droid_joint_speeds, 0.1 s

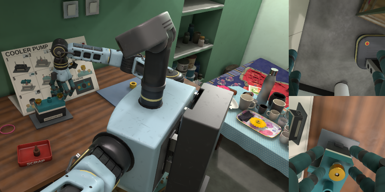R joints 80 36 -72 76 -101 100 44, 562 -216 115, 0 0 -100, -99 11 0, 36, tips 18 -26 131, 19 26 131, -19 26 131, -19 -26 131. L joints 31 119 -26 111 -64 88 -83, 337 472 221, 0 0 -100, 0 -100 0, 112, tips 19 66 131, 19 -66 131, -19 -66 131, -19 66 131. Torso joints 636. Base. Camera -160 576 811, 32 -78 -55, -89 -44 11

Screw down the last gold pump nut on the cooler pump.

[0.09, -0.14, -0.10, -0.25, 0.04, -0.03, -1.82, 0.68, 0.000, 0.000, 0.000, 0.000, 0.000, 0.000, 0.000, 0.000, 0.000, 0.000, 0.000, 0.000, 0.00, 0.00, 0.00, 0.00, 0.00, 0.00, 0.00, 0.00, 0.000, 0.000, 0.000, 0.000, 0.000, 0.000, 0.000, 0.000, 0.000, 0.000, 0.000, 0.000, 0.000, 0.000, 0.000, 0.00]
